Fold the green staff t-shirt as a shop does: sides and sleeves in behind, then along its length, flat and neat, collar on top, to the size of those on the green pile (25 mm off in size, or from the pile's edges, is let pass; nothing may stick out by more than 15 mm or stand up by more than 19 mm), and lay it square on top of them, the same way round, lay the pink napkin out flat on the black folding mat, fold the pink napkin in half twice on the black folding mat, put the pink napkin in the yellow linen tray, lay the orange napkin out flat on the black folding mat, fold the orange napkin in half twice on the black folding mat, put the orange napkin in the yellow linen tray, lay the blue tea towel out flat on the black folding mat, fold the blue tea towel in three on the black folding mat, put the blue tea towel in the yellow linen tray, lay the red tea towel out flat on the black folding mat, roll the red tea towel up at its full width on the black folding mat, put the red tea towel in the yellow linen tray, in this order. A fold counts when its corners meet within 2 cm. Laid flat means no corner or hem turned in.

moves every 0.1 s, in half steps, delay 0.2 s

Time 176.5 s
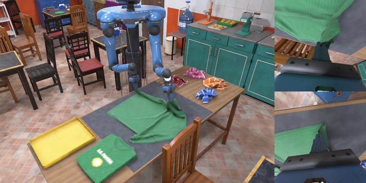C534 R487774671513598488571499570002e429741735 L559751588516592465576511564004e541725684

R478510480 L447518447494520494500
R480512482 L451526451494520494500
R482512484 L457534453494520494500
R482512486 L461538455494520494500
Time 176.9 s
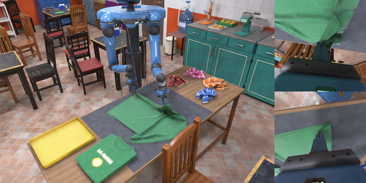C534 R482776666513598488571499570002e429741735 L547755576516590459585509552004e537721678

R482512486 L463540461494520494500
R484516488 L467542467494520494500
R486518490 L472548474494520494500
R490520492 L480556480494520494500
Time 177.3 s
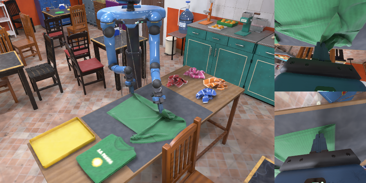C534 R478779663513598488571499570002e428741735 L538764567514588454592506538004e533717674

R492524496 L486562486496520494500
R494522498 L492556490496520494500
R494516498 L494544492494518494500
R496508498 L498526498496510496500
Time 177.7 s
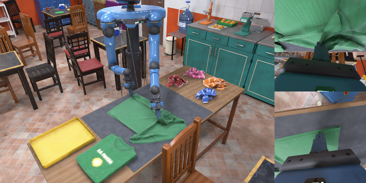C534 R476784662513598488571499570002e428741736 L534776562511585449597502524004e532714671

hold
L500500502
hold
L500500500
hold
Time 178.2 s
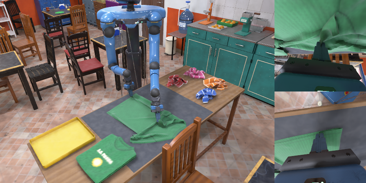C534 R475785661513598488571500570002e427741736 L533781562509584446598500518004e532714671

hold
R498502498 L500502500
R494504492 L500506498
R490508488 L498510496500502500500
R486510486 L498514496
R488508486 L498512498
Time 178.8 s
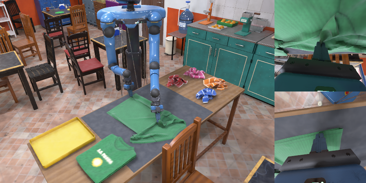C534 R475786660513598488571499570002e427741736 L533782561509584447598500518004e532713670

R492506490 L498506498
L500504500
R498500500
R500500500500498502500
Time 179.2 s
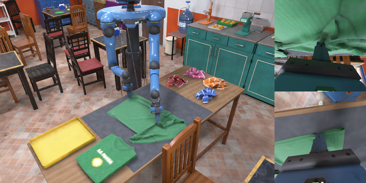C534 R472788658513598488571499570002e428741735 L533784560509584446599500517004e531711668

R500500500
hold
hold
R500500500500500500514 L498498500500500500515
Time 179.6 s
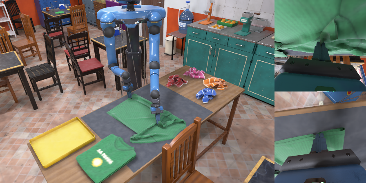C534 R472788658512599488571500571002e428741735 L533784561509584446599500517004e531711668

R500500500500500500507 L500498500500500500506
hold
L500500500
hold
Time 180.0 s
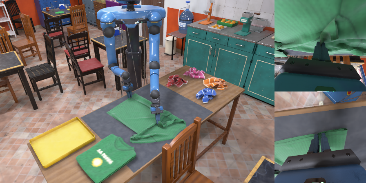C534 R472788658512599488571500571016e428741735 L533784561509584447599500517004e531711668

hold
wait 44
R500500502500500500508 L500500500500500500509
hold
L500498500
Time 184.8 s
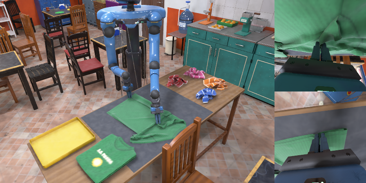C534 R472788658512599488571500571008e428741735 L533785560509584447599500517010e531711668

hold
hold
hold
R500500500500500500508 L500500500500500500509
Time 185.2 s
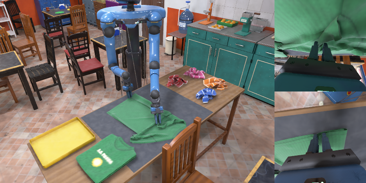C534 R472788658512599488571500571016e428741735 L533784560509584447599500517019e531711668

hold
R500496498 L500496500
R498484498 L496486496
R494470496 L490476492
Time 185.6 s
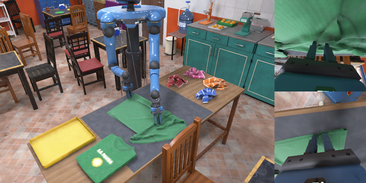C534 R472788658512599488571500571024e428741735 L533784560509584447599500517028e531711668

R492458494 L488464492
R488450488500500500504 L488452494500500500504
R478450478498500498500 L492444506
R467452463496500496508 L494438518500500500508
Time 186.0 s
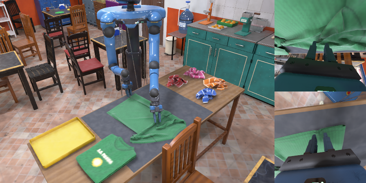C534 R471780656512599488571500571024e429741734 L531778559509584446599500517028e531711668

R455454449 L492430528
R443456437498500498504 L487424536500500500504
R439458433496500498500 L485428540
R441462435496502498504 L485436540500500498504
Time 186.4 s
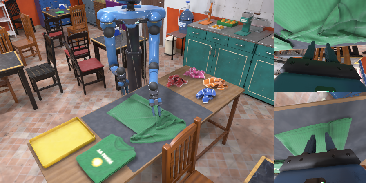C534 R462770647515598486571500571036e430740728 L529763563509584446599501517040e530716674

R455472449496500498500 L489450532
R471482466496500498500 L494466520
R486490482 L496484510
hold
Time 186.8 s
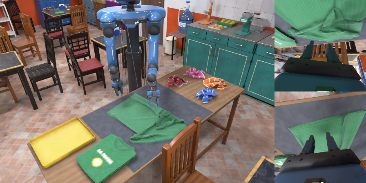C534 R451763635517597483571500571040e430739717 L527751571509584446599500517044e529721680

R500500500500500500500
hold
hold
B500497503
B500493508
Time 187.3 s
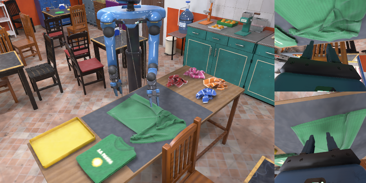C534 R450762633517597483571500570040e430738715 L526749572509584446599500517044e529722680

B500488513
B500482518
B501477524
B501472530
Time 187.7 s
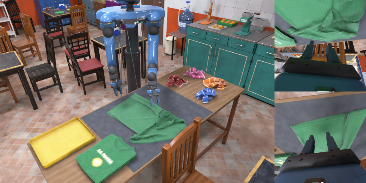C534 R450762633517597483569500572040e428738714 L528750573510584446598500519044e528722681

B501468535
B501463540
B502460544
B502455548
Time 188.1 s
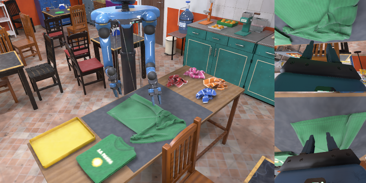C534 R449762630519597485563500578040e420738709 L532750577515584448596500528044e522722685

B503451552
L498500500 B503448556
B504446559
B504443562
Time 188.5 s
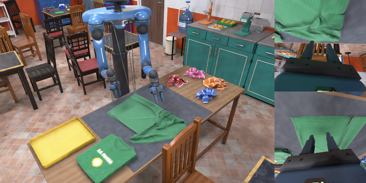C534 R448762625521597488551500586040e408738700 L538749586523584450591500542044e512722691

B504440565
B504438567
B504436569
B504435570
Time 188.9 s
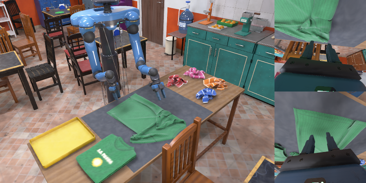C534 R449762619523597492533500594040e395738685 L544750597532584456581500558044e499722696

B504434570
B505434571
B505434572
B505434571
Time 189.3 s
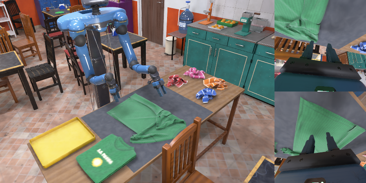C534 R450762613524597497512500599040e383738665 L548749612541584463567500574044e483722698

B504435571
B504436569
B504438567
B504440565
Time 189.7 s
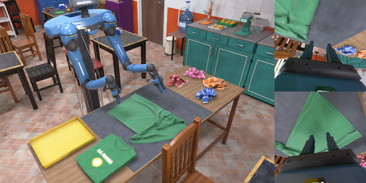C534 R453762606524597502490500600040e377738643 L549749627548584473549500587044e467722697

B504442563
B504445559
B503448556
B502452552
